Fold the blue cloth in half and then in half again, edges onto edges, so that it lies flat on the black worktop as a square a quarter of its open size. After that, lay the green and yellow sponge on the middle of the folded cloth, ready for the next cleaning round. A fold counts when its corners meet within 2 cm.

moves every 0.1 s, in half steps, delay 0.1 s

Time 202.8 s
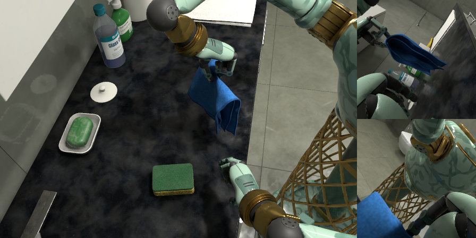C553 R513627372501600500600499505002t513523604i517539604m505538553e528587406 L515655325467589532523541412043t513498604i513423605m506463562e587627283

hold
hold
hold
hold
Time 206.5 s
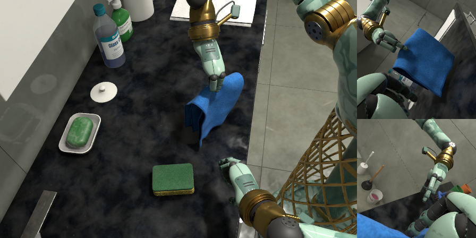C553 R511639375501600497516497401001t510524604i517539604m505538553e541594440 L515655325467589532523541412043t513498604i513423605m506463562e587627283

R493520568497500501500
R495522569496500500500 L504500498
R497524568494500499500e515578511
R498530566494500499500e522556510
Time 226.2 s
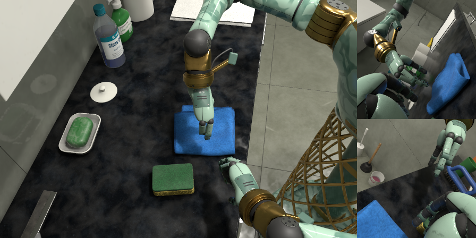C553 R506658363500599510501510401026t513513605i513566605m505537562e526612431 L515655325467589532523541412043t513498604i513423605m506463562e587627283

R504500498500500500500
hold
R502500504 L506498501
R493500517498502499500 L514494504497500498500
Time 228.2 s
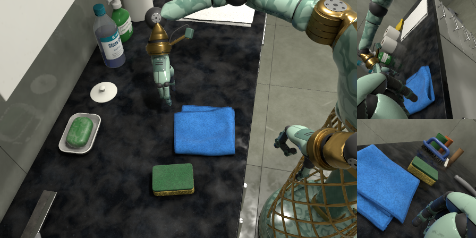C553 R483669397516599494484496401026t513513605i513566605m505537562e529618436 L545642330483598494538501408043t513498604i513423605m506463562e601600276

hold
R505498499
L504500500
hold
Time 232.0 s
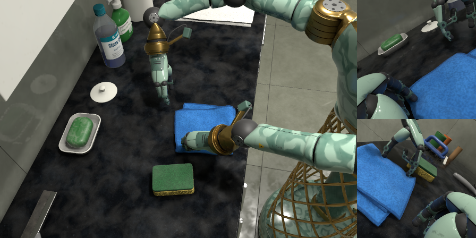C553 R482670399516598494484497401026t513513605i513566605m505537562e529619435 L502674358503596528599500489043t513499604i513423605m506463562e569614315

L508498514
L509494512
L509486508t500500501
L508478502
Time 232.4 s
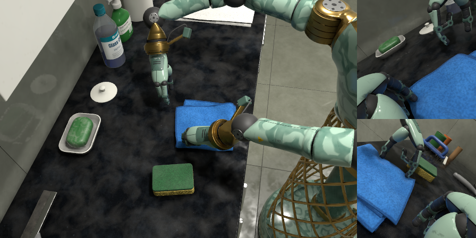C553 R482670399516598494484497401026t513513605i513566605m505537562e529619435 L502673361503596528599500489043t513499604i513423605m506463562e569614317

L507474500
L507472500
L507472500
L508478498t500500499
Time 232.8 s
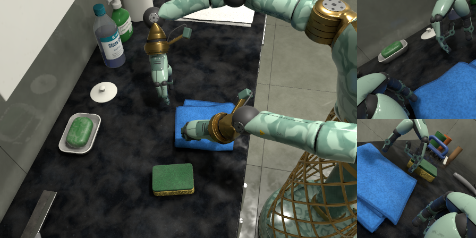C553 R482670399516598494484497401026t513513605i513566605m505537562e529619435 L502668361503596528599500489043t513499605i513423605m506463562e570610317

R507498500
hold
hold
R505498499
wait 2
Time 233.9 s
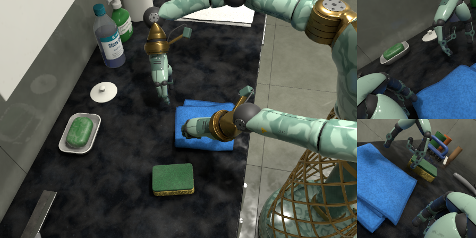C553 R482670399516598494484497401026t513513605i513566605m505537562e529619435 L502666361503596528599500489043t513499604i513423605m506463562e570608316

R522500501 L507502500
R539500504504502500500
R550500506506504501500 L509502501
R553500505504504500500 L510502499502500501500
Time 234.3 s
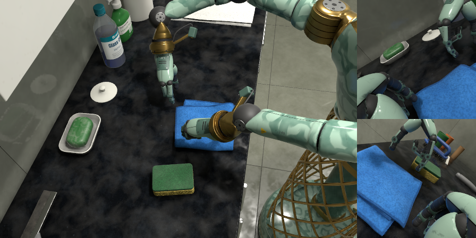C553 R486670400516599496483498402026t513513605i513566605m505537562e532618439 L502666361503596528599500489043t513499604i513423605m506463562e570608316

R554500504504502500500 L508502498
R554500504504502500500 L506504497
R553500505504502500500
R550500506504502500500 L505502499503500499500
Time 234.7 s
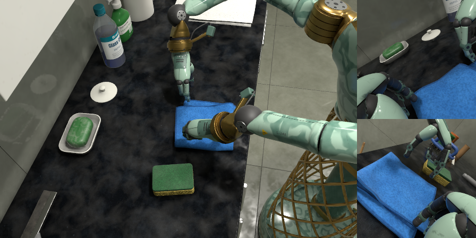C553 R497671401515599499480501402026t513513605i513566605m505537562e540620448 L503667361503596529599501489043t513499604i513423605m506463562e570609316

R548502505504502500500 L505502499
R546506504504502500500 L505504499
R532512500 L507504500
R517518498e499494502
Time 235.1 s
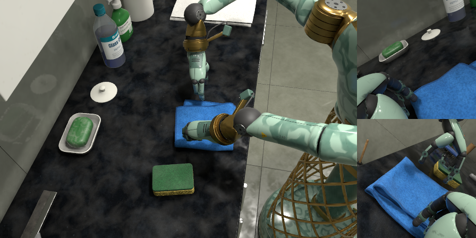C553 R506672402514599502479504402026t513513605i513566605m505537562e548621453 L503668361503595530599500489043t513499604i513423605m506463562e570610316

R508520498501500498500 L505502499502500501500
R506518497 L505504499
R504510498
hold
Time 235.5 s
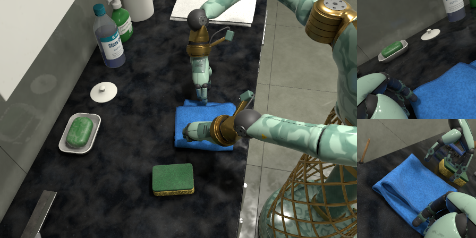C553 R508676402515599502479505402025t513513605i513565605m505537562e549621453 L503668361503595531599501489043t513499604i513423605m506463562e570610315

hold
hold
hold
hold
L505508499
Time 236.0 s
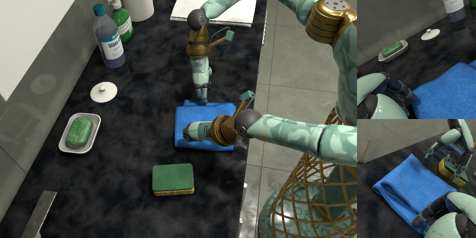C553 R508676402515599502479505402025t513513605i513565605m505537562e549621453 L503668361503595531599501489043t513499604i513423605m506463562e570610316

Ri499501500 L505518499
L505522499
L504520500
L505516503
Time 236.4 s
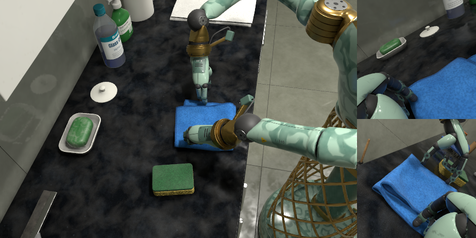C553 R508676402515599502479505402026t513513605i512565605m505537562e549621453 L503672361503595531599501489043t513499604i513423605m506463562e570612316

L507510509
L506506513
Ri500502501 L506502513
L506500513
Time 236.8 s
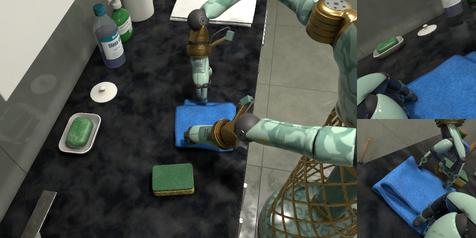C553 R508676402515599502479505402026t513512605i512565605m505537562e549621453 L503674363503595531599501489043t513499604i513423605m506463562e569613318

L506500513
Ri500502500 L505494507t500500501
L504486505e498504503
L505480503e502500497
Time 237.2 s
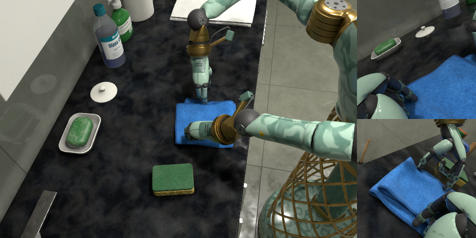C553 R508676402515599501479505402026t513512605i513565606m505537562e549621453 L504673365503595530599501489043t512499604i513423605m506463562e569613320

L506474501
Ri500502500 L505472499
R504504500 L505476499
L504484500
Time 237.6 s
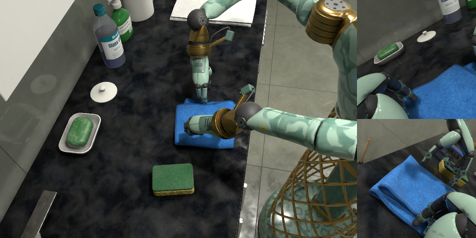C553 R508676402515599501479505402026t513512605i513565605m505537562e549621453 L504668365503595530599501489043t512499605i513423605m506463562e569611318

hold
Ri500502500
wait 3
L504500498
hold
hold
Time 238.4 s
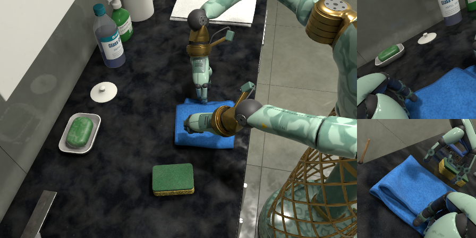C553 R508676402515599501479505402026t513512605i513566605m505537562e549621453 L504667366503595531599501489043t512499605i513423605m506463562e570610318

hold
L504506486507498500500
L502512473513498498500
L502518476510500499500
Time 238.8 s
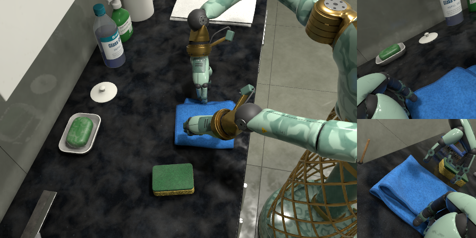C553 R508676402515599501479504402026t513512605i513566605m505537562e549621453 L503668364503594534599501489043t512499605i513423605m506463562e570610317

Ri500501501 L504520486505500499500
L504520493
L505520499
L505516503
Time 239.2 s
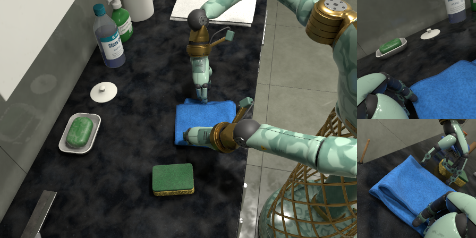C553 R508676402515599501479505402026t513512605i513565606m505537562e549621453 L503672361504593537599500489043t512499605i513423605m506463562e570615313

Ri500502500 L505512507
L506506510
L506502513
L506500513t500500499
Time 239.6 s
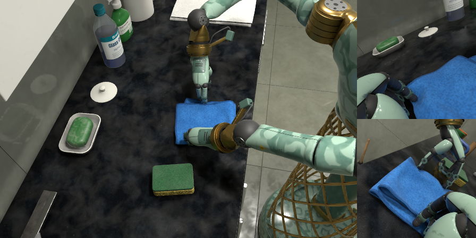C553 R508676402515599501479504402026t513512605i513565605m505537562e549621453 L503674363504593537599500489043t512499605i513423605m506463562e569616315

L506500513
L505500515
Ri500502500 L505500515t501500500
L506502513
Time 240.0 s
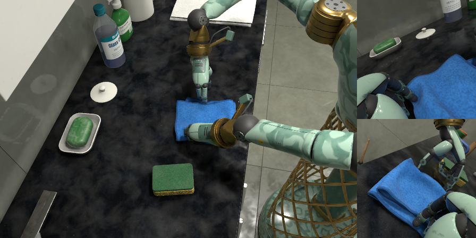C553 R508676402515599501479504402026t513512605i513566605m505537562e549621453 L503674366504593537599500489043t512499604i513423605m506463562e569616317

L506500513
L506500513
L507500511e500514504
L505500507e501516503
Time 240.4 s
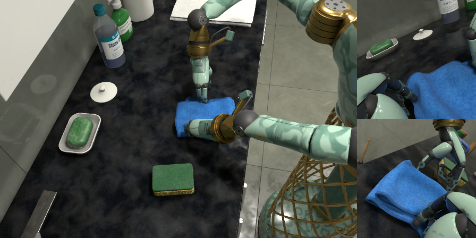C553 R508676402515599501479505402026t513512605i513566605m505537562e549621453 L504674369504593537599500489043t513499604i513423605m506463562e569616320

hold
hold
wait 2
L507486500
Ri500502501 L507472500
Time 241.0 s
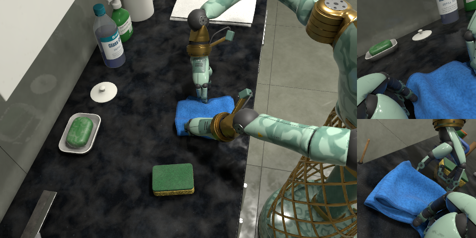C553 R508676402515599501479505402026t513512605i513566605m505537562e549621453 L504674370504593537599500489043t513499604i513423605m506463562e569618320

L504466500
L505466499
L505468499
L504470498
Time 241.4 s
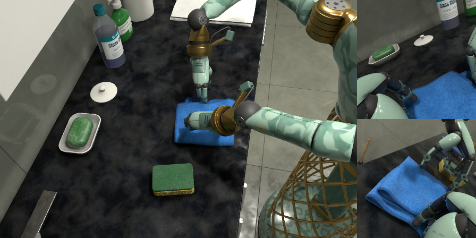C553 R508676402515599501479504402026t513512605i513566606m505537562e549621453 L504668370504593537599500489043t513499604i513423605m506463562e569613319

L504482498
Ri500502500
L504500500
hold
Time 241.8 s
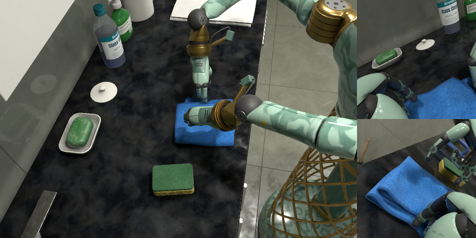C553 R508676402515599501479504402026t513512605i513565606m505537562e549621453 L504664370504593537599500489043t513499604i513423605m506463562e569611318

R504502500
R503490502
R502478504i500502500
R497470505
R488470505497500501500i500499500
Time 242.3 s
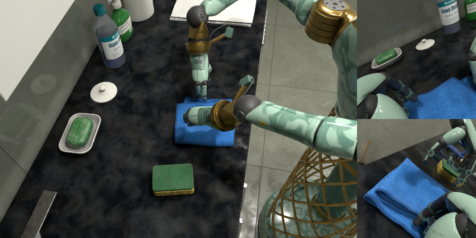C553 R507673403515599502479505402027t513512605i513567606m505537562e549621453 L504664370504593537599500489043t513499604i513423605m506463562e569611318

R468482502496498500500
R452494502496496500500
R445500503496496500500
R445500503494496499500
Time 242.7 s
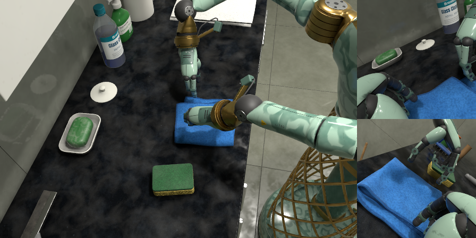C553 R499670404516599499481502402026t513512605i513566606m505537562e544620451 L504664370504593537599500489043t513499604i513423605m506463562e570610318

R447500504494496499500
R450500503495498501500
R460498502496498502500
R472498500497498501500
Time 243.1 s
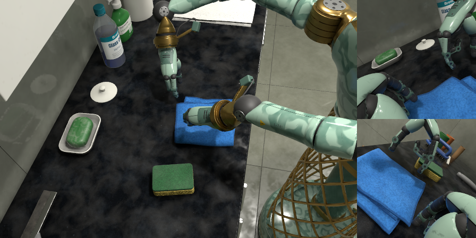C553 R486670404517598495483498401026t513512605i513566606m505537562e534619442 L504664370504593537599500489043t513499604i513423605m506463562e570610318

R488498500
hold
hold
hold
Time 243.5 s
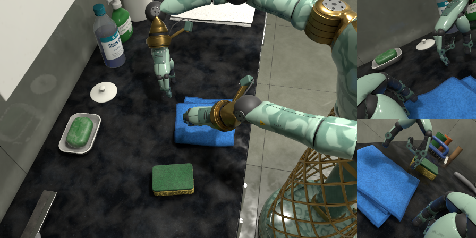C553 R483670404517598494484497401026t513512605i513566606m505537562e530618438 L504664370504593537599500489043t513499604i513423605m506463562e570610318

hold
R511494485501500503500t500501500i500499500 L515496495498504503500
R517486475502500504500 L526492492493508508500
R521482473504500505500 L535490488491512511500
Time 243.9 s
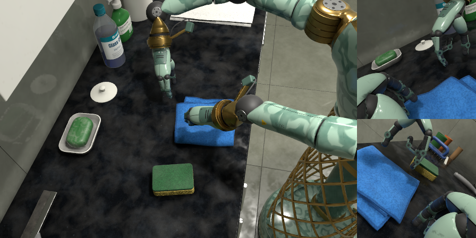C553 R484669403516599494484497401026t513513605i513566606m505537562e531618438 L505663369503593536599501487043t513499604i513423605m506463562e570609317

R523482472504500505500 L542488488488516512500
R522484471504500505500 L548486486487518514500
R522488471504500505500 L549486484487518514500e517460487
R523490469 L550486485486518512500e519462488
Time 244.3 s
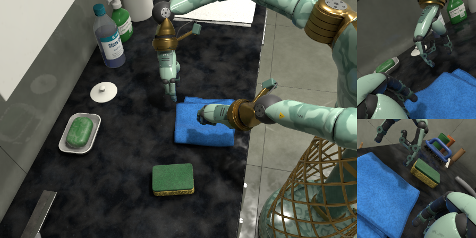C553 R487666397512599498484500401025t513513605i513565606m505537562e533617441 L513661366498596528596509475043t513499604i513423605m506463562e573599314

R522492466502498504500 L550488485486518512500
R524494468504498505500 L553490485486520515500
R526496467505498503500 L555492486488522516500
R525496466503498502500 L555494486490524517500
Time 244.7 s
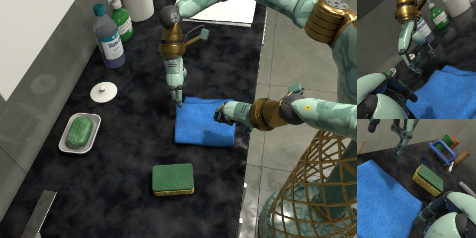C553 R491664390509600501485502401025t513513605i513565606m505537562e534617442 L522658363490598519590516460043t513499604i513423605m506463562e578591309

R525496466502498504500 L552496486490524517500
R525498466502498504500 L553498489492526518500
R525498466502498504500 L553498492492526521500
R523498465504498505500e489502491 L552500491494528522500
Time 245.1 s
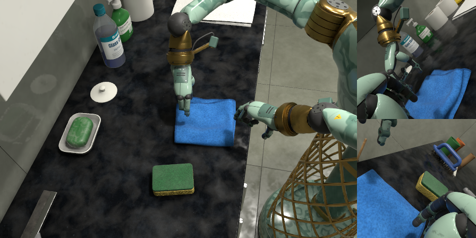C553 R496664383507600503487504401025t513513605i513565606m505537562e534616442 L533656360480597515578525443043t513499604i513423605m506463562e582593298

R525500466 L552502491495528520500
R526504464503498502500 L551500493495526520500e519530460
R524504463502498504500 L545500494496524519500e519536460
R522504462502500504500 L539502493496522514500e518536464
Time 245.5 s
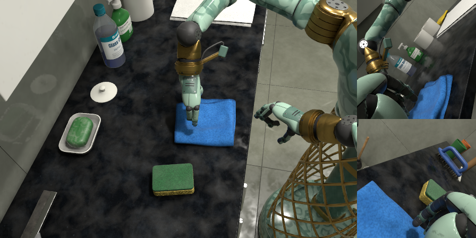C553 R501664375504600507488507401025t513513605i513565606m505537562e532616439 L543656359467593516561534428043t513499604i513423605m506463562e586599288

R522504462502500504500 L532502493497518512500e517530475
R522504466502498504500 L524502495498512511500e513522482
R521502473503498502500 L517502498499508506500e508514486
R515500483 L512500500e503506495
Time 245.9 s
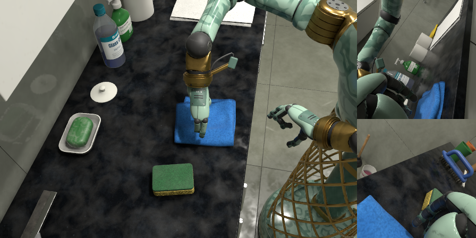C553 R504665367501600509488509401025t513513605i513565606m505537562e529615436 L548656357461590519549538421043t513499604i513423605m506463562e590606281

R506500494 L506500501500502500500e501502498
hold
hold
hold
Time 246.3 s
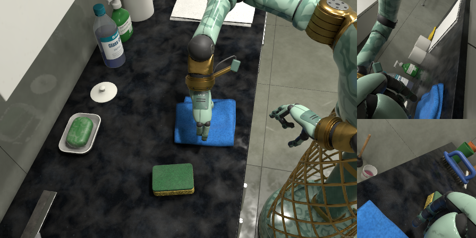C553 R505666366501600509488510401025t513513605i513565606m505537562e528615434 L549656358461590519547538420043t513499604i513423605m506463562e591607280

hold
L504500498
R503500499
hold
R503500499
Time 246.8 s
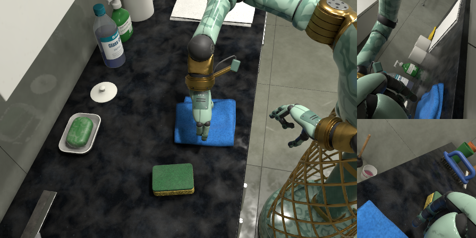C553 R505666366501600509488509401025t513513605i513565606m505537562e528615434 L549656357461590519547538420043t513499604i513423605m506463562e591607280

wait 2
R503516495
R503532490
R502534492
R502532497
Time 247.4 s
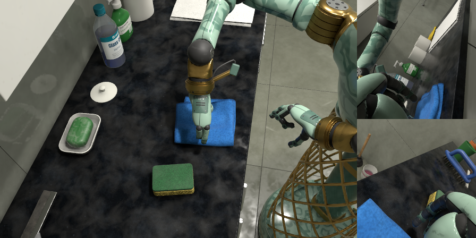C553 R505669365502600509488509401025t513513605i513565606m505537562e527615433 L549656357461590519547538420043t513499604i513423605m506463562e591607280

R503528499
R504524500
R504514500
hold
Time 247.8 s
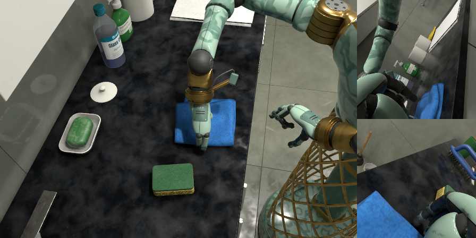C553 R505675365501600509488509401025t513513605i513565606m505537562e527617432 L549656357461590519547538420043t513499604i513423605m506463562e591607280

hold
hold
Rt501504500i500495500
Rt501505500i500494500
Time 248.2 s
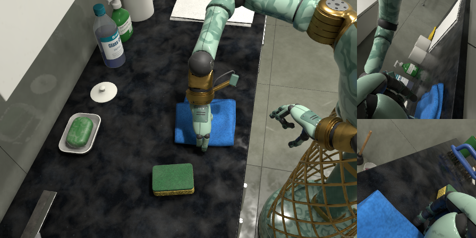C553 R505676365501600510488510401025t512513605i513565606m505537562e527617432 L549656357461590519547538420043t513499604i513423605m506463562e591607280

Rt500505500i500493500
Rt500505500i500493500
Rt500506500i500493500
Ri500493500
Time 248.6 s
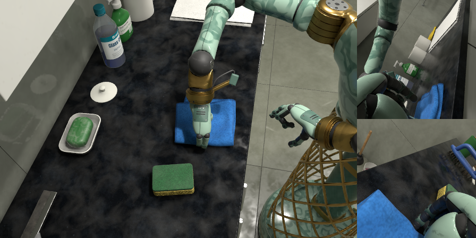C553 R505676365501600510488510401019t512515605i513557606m505537562e527617432 L549656358461590519547537420043t513499604i513423605m506463562e591607280

Rt500507499i500493499
R503504499t501502499i501492499
Ri501493499
Ri501494500
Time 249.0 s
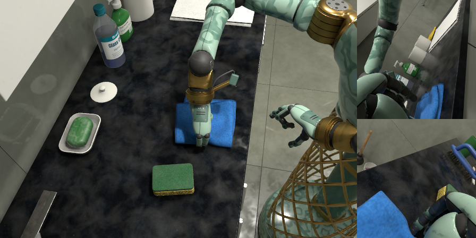C553 R505676365501600510488510401014t512516605i513549606m505537562e527617432 L549656357461590519547538420043t513499604i513423605m506463562e591607280

Ri500495500
Rt500502500i500494499
Ri501493498
hold
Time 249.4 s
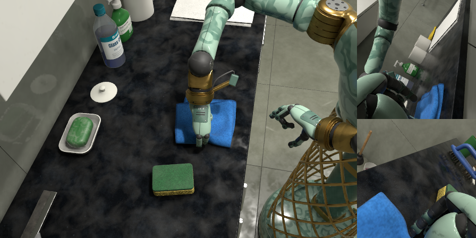C553 R505676365501600510488510401013t512515604i514545606m505537562e527617432 L549656357461590519547538420043t513499604i513423605m506463562e591607280

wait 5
Rt501506500i500499500
Rt501511499i501495498m500500498
Rt501514498i501491497m500500497
R503500499
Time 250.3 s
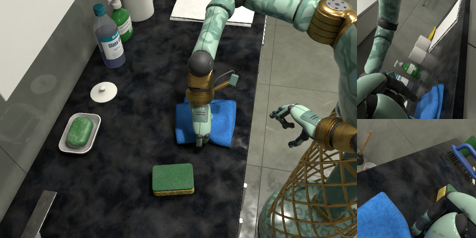C553 R505676365501600510488510401010t512517605i514542605m505537562e527617432 L549656357461590519547538420043t513499604i513423605m506463562e591607280

R503492499i502491497m500500497
R504480500t501513498i502490496
R507468504t501512498i502491496m500500497
R507462509i501490496
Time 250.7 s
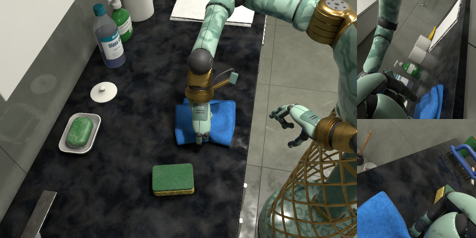C553 R505674365502600510488510401003t513522604i515539604m505537558e527616432 L549656357461590519547537420043t513499604i513423605m506463562e591607280

R507466511m500500497
R507472509
R505484503t500511497m500500498
Ri500489495m500500498
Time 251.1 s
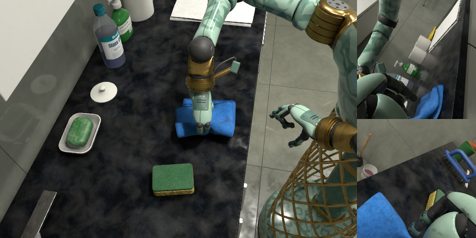C553 R505667367501600509488509401002t513524604i516540605m505537555e529615435 L549656358461590519547538420043t513499604i513423605m506463562e591607280

R503500499m500501498
hold
hold
R508480507499502502500
